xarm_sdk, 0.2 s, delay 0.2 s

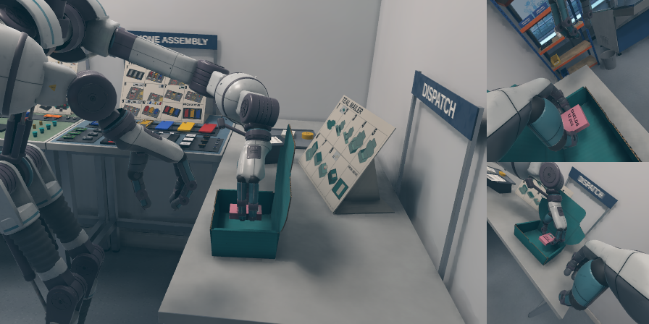R 483 -493 1049, 0 0 -100, 95 32 0, 36, tips 21 30 153, 30 86 154, 6 86 154. L 654 -300 943, 0 0 -100, -2 100 0, 46, tips 22 -23 153, 30 -90 154, 6 -90 154. Base. Camera 672 -1303 1447, -3 93 -36, 100 5 4
right.set_servo_cartesian([482.5, -492.9, 1049.0, 179.9, 0.0, 108.6])
right.set_gripper_position(255)
right.move_thumb(21.3, 29.9, 153.3)
right.move_index(30.0, 85.8, 154.3)
right.move_middle(5.6, 86.3, 154.3)
left.set_servo_cartesian([653.9, -300.3, 942.6, 179.9, -0.2, -178.6])
left.set_gripper_position(329)
left.move_thumb(21.5, -23.5, 153.1)
left.move_index(30.0, -89.6, 154.4)
left.move_middle(6.1, -90.1, 154.0)
base.move(0.0, 0.0, 0.0)

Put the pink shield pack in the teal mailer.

right.set_servo_cartesian([483.0, -492.6, 1049.7, 179.8, 0.0, 108.6])
right.set_gripper_position(257)
right.move_thumb(21.7, 29.8, 153.3)
right.move_middle(5.7, 86.8, 154.3)
left.set_servo_cartesian([655.5, -300.7, 887.4, 180.0, 0.0, -178.6])
left.set_gripper_position(223)
left.move_thumb(23.5, -44.2, 149.2)
left.move_index(29.7, -75.6, 151.4)
left.move_middle(6.1, -83.3, 152.0)
base.move(0.0, 0.1, 0.0)
